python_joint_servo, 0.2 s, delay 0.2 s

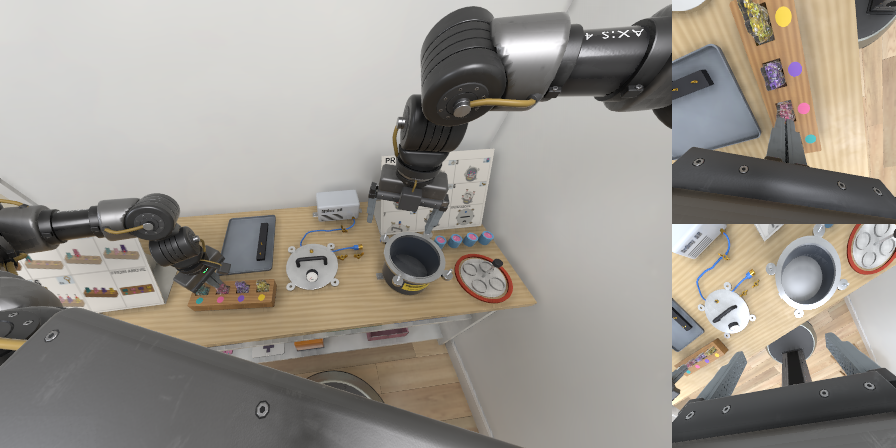R joints 115 6 -98 105 -79 23 -171, 456 -34 1134, 0 0 -100, 0 -100 0, 110. L joints 58 75 -83 128 -74 -24 38, 321 434 873, 5 1 -100, -98 19 -5, 1. Torso joints 801. Base. Camera 125 19 1492, 62 16 -77, 25 -97 0
right.servo_j([2.009, 0.109, -1.704, 1.824, -1.376, 0.401, -2.987])
right.gripper.move(0.110)
left.servo_j([1.008, 1.309, -1.455, 2.236, -1.283, -0.422, 0.665])
left.gripper.move(0.001)
torso.move(0.801)
base.move(0.000, 0.000, 0.000)

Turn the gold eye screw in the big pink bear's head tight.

left.servo_j([0.991, 1.308, -1.432, 2.234, -1.288, -0.417, -0.155])
left.gripper.move(0.000)
